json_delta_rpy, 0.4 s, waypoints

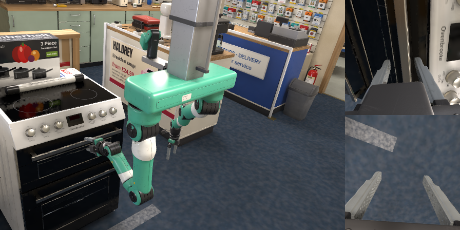R 351 -424 469, 1 -1 -100, 24 -97 1, 80. L 413 181 747, 92 -4 -39, 39 -2 92, 46. Base. Camera -709 872 1623, 58 -68 -45, -71 -69 13

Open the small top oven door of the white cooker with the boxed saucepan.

{"right": {"position": {"x": 0.0, "y": 0.0, "z": 0.1}}, "left": {"position": {"x": 41.2, "y": 5.8, "z": -11.2}, "rotation": {"roll": 0.1, "pitch": 1.3, "yaw": 1.1}, "grip": 0.52}, "base": {"forward": -0.1, "left": -0.2, "turn_left": 0.0}}
